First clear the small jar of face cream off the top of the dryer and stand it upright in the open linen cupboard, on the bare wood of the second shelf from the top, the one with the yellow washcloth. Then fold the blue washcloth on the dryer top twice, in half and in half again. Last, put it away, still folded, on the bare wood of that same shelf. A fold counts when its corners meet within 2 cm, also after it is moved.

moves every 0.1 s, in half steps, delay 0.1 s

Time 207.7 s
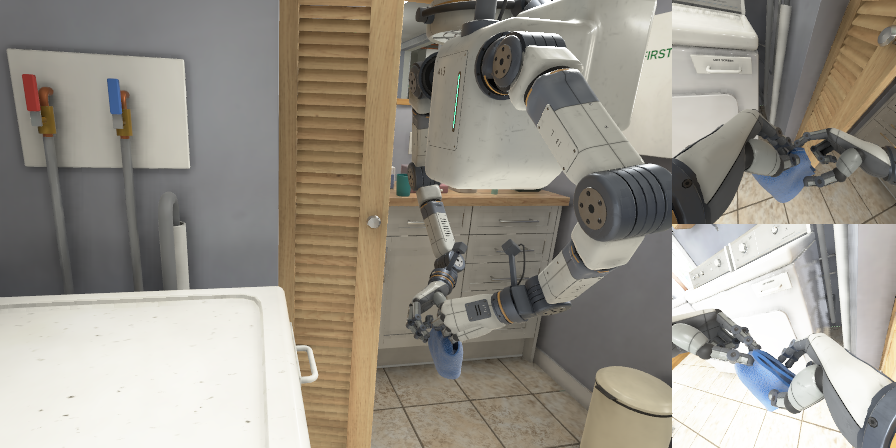C515 R555616455515553416402500482043t515518624i524576626m506575625r490540566l478539559e560541539 L556603444487571570598500518005t522468626i524447626m506450626r490458556l478458551e581523369

Rt500504500i500494500m500495500
Ri500494500m500495500
Rt500504500i500494500m500495500
Rt500504500i500494500m500495500
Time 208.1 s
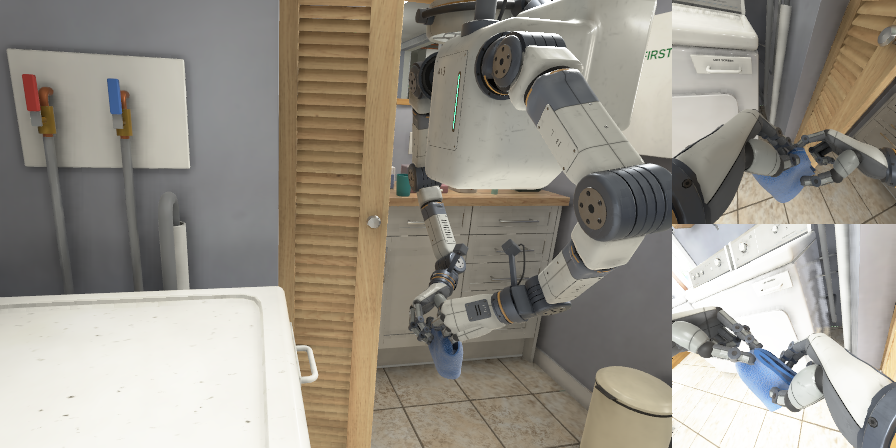C515 R555617454515553416402500482032t515522624i524569626m506569625r490540566l478539559e561542538 L556603444487571570598500518005t522468626i524447626m506450626r490458556l478458551e581523369

Rt500504500i500494500m500495500
Rt500504500i500494500m500495500
Rt500504500i500494500m500495500
Rt500504500i500494500m500495500
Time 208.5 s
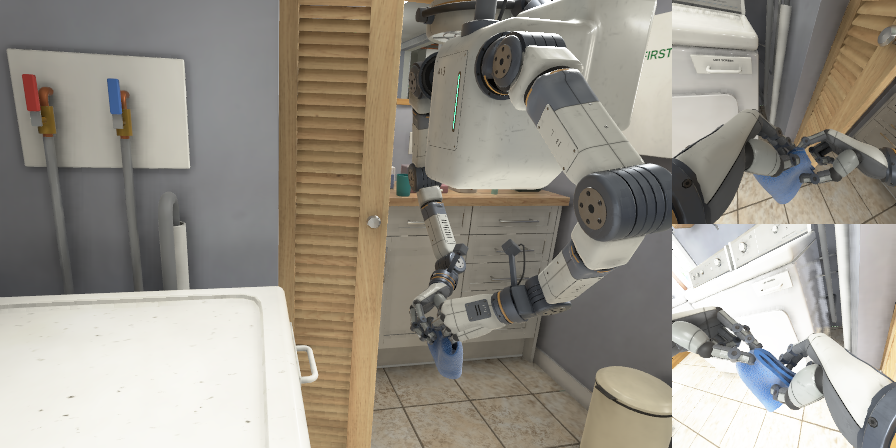C515 R555617454515553417402500482020t515526624i524561626m506562625r490540566l478539559e561542538 L556603444487571570598500518005t522468626i524447626m506450626r490458556l478458551e581523369

Rt500505500i499494500m500495500
Rt500505500i499493500m500495500
Rt500506500i499493499m500495500
Rt500507500i500492499m500494500
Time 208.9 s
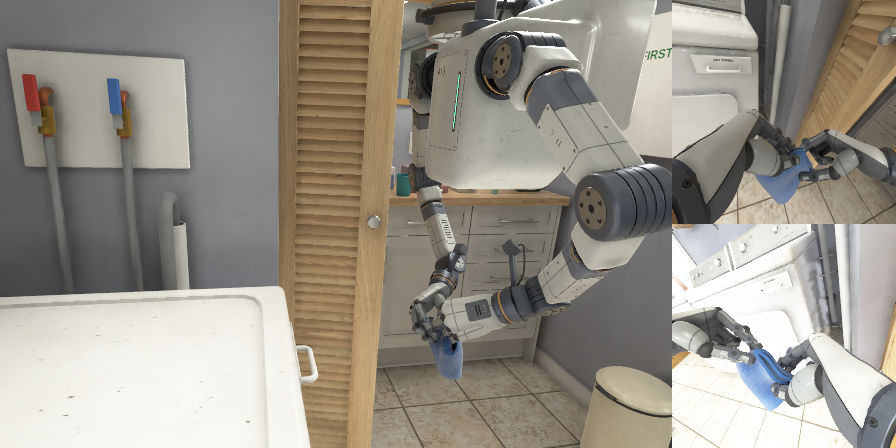C515 R555616454515553416402500482013t515528625i524555627m506557626r490540566l478539559e561542538 L556603444487571570598500518005t522468626i524447626m506450626r490458556l478458551e581523369

R500500500t500504499i500492498m500494499
Rm500493499
Ri498497499m500492499
hold
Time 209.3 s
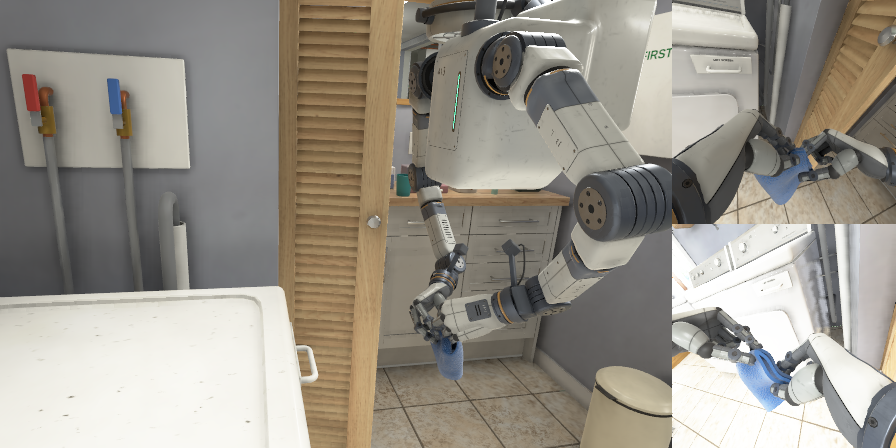C515 R555616454515553416402500482011t516526626i525551626m507553626r490540566l478539559e561542538 L556603444487571570598500518005t522468626i524447626m506450626r490458556l478458551e581523369

Rt500513498i498494498m499497498
Rt500519496i498491497m499496496r500500497l501501498
Rt501524494i497489496m499493495
Rl501501497
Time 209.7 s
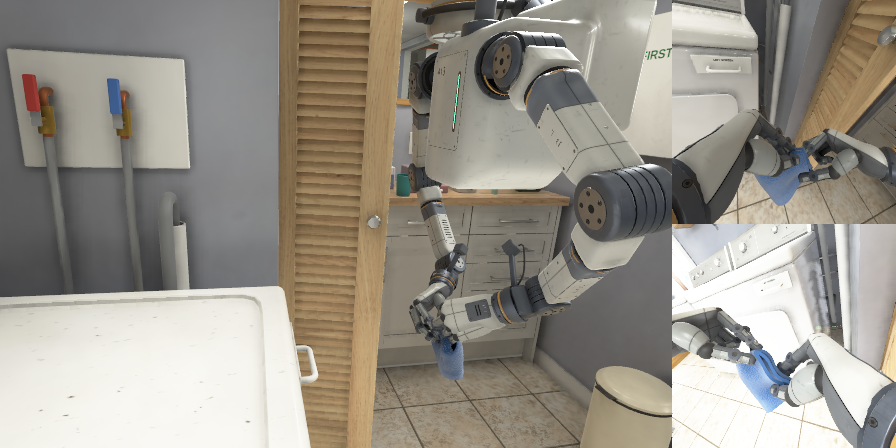C515 R555616454515553416402500482010t516527626i525551626m507552626r490540565l479539559e561542538 L556603444487571570598500518005t522468626i524447626m506450626r490458556l478458551e581523369

Rr500500497
Rl500500498
Rr500500497l500500498 L500500500500498500500
Rr500500497l500500498 Lt494483495i499506498m500501498r500500501l500500501
Rl500501498 Lt494499498i500491501m500487500r500503503l500501503
